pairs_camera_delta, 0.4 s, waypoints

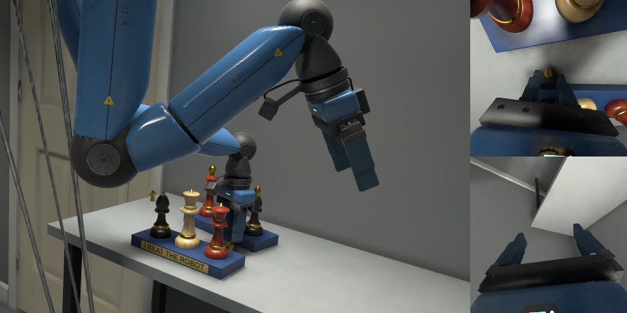R 177 21 708, 36 90 25, -10 -23 97, 94. L -8 195 1199, -10 98 19, -60 -21 77, 33. Base. Camera 467, 10 -98 -19

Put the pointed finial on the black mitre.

R: position x=+0 y=+0 z=+0 rotation rx=+0.0 ry=-0.3 rz=-0.2 | L: position x=-2 y=+24 z=+5 rotation rx=-0.1 ry=+0.0 rz=-0.2 | base forward=+0 left=+0 turn_left=+0.0
